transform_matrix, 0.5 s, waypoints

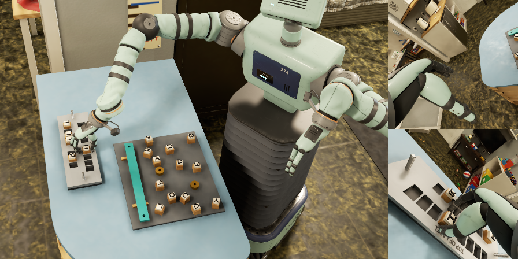R 674 -370 35, 0 1 -100, 83 -56 -1, 31, tips 13 17 105, 18 60 106, 4 60 105. L 484 283 336, 0 0 -100, -100 0 0, 81, tips 13 10 103, 18 -89 104, 3 -90 105. Base. Camera 1359 541 1308, -57 -39 -72, -63 77 8
right matrix: 0.561 0.828 -0.002 0.674 0.828 -0.561 0.006 -0.370 0.004 -0.005 -1.000 0.035; gripper: 0.031; thumb: 0.013 0.017 0.105; index: 0.018 0.060 0.106; middle: 0.004 0.060 0.105
left matrix: 0.001 -1.000 -0.002 0.484 -1.000 -0.001 -0.001 0.283 0.001 0.002 -1.000 0.336; gripper: 0.081; thumb: 0.013 0.010 0.103; index: 0.018 -0.089 0.104; middle: 0.003 -0.090 0.105
base: 0.000 0.000 0.000

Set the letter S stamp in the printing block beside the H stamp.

right matrix: 0.568 0.823 0.002 0.674 0.823 -0.568 -0.001 -0.370 0.000 0.003 -1.000 0.045; index: 0.018 0.062 0.106; middle: 0.004 0.061 0.105
left matrix: 0.001 -1.000 -0.003 0.484 -1.000 -0.001 -0.002 0.284 0.002 0.003 -1.000 0.335
